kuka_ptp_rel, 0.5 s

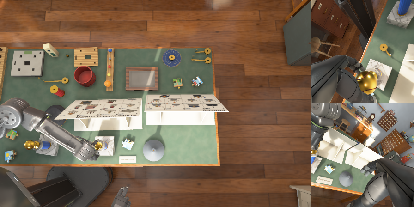R joints 107 93 -81 129 95 -75 17, 400 -326 1197, 0 0 -100, 93 36 0, 72, tips 13 -4 105, 20 81 106, 6 82 105, -8 34 55, -18 33 50. L joints 109 -1 -117 91 115 -63 -81, 436 -65 1021, 50 18 -85, 80 27 53, 58, tips 13 -4 105, 20 -74 105, 5 -74 105, -9 -34 53, -18 -33 48. Torso joints 797. Base. Camera 651 -281 2115, 14 14 -98, 70 -71 0

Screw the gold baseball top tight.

R: PTP_REL {A1 0.05, A2 -0.02, A3 0.06, A4 0.00, A5 0.05, A6 -0.08, A7 0.02}
R: GRIP(72.1)
L: PTP_REL {A1 -0.43, A2 0.23, A3 -0.69, A4 -3.34, A5 -3.31, A6 2.86, A7 61.04}
L: GRIP(58.1)
L: SET_ring({ring_x 0.1, ring_y -0.1, ring_z 1.1})
L: SET_little({little_x -0.4, little_y -0.2, little_z 0.9})
